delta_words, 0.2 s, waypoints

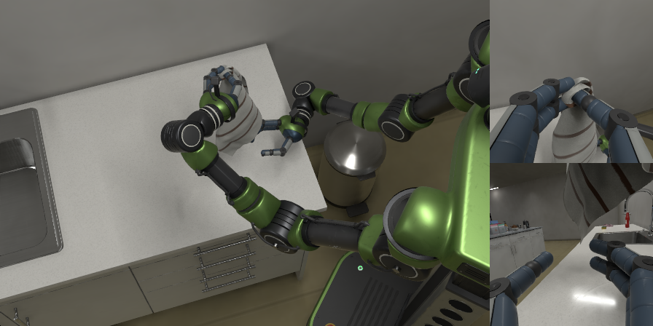R 31 1793 917, -82 -17 -55, -55 1 83, 42, tips 0 -30 145, 12 29 146, -12 29 146. L -62 1437 924, 7 33 94, 100 0 -7, 0, tips 0 6 146, 12 -5 148, -12 -4 148. Camera 1951, -1 90 43, 100 1 0

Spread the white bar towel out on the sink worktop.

R left 12 up 2 near 8 ccw 1 open 1t500500500i500500500m500499501 L right 1 up 2 cw 1 open 1t500482491i500515493m500515493
